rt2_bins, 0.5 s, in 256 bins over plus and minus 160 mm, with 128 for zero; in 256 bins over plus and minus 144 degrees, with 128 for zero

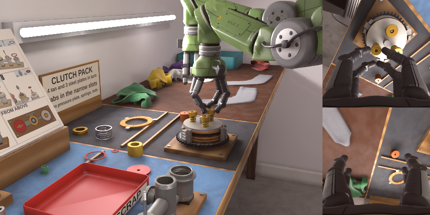R 455 -338 141, 1 0 -100, -12 99 0, 126, tips 18 -74 147, 18 74 147, -18 74 147, -18 -74 147. L 362 -95 105, 0 1 -100, 89 46 0, 23, tips 18 19 146, 18 -20 147, -18 -7 143, -18 8 143. Base. Camera 247 833 391, 25 -92 -29, -96 -26 -1

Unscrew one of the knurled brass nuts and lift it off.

0 128 128 128 128 128 128 0 128 128 128 128 128 128 128 128 128 128 128 128 114 130 128 128 128 74 199 128 129 128 128 125 127 128 119 130 128 137 130 128 128 128
